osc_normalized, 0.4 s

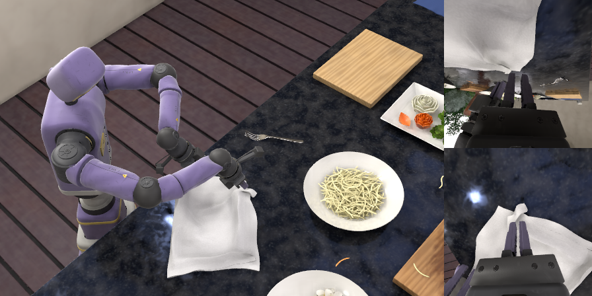R 505 -120 64, 33 21 -92, 54 -84 0, 5. L 389 -73 78, 51 -2 -86, 4 100 0, 10. Camera 503 -1168 1440, -3 66 -75, 100 -3 -6

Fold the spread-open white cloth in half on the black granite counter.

[-0.046, 0.274, -0.213, 0.020, -0.039, 0.171, 0.79, -0.067, 0.016, -0.086, -0.001, 0.015, -0.001, 0.70]
